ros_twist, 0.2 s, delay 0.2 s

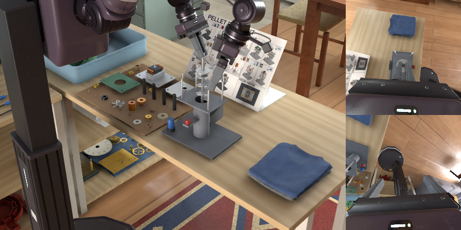R 271 -440 1209, -36 17 -92, -73 -67 16, 110. L 466 -141 1108, 11 -49 -87, -98 -22 0, 8. Base. Camera -543 -1393 1914, 48 68 -55, 81 -58 -1

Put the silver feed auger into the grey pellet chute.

right_twist: {linear: {x: 0.000, y: 0.000, z: 0.000}, angular: {x: 0.00, y: 0.00, z: 0.00}}
right_gripper: {position: 0.110}
left_twist: {linear: {x: 0.001, y: 0.001, z: -0.152}, angular: {x: 0.00, y: 0.00, z: 0.00}}
left_gripper: {position: 0.000}
cmd_vel: {linear: {x: 0.000, y: 0.000}, angular: {z: 0.00}}
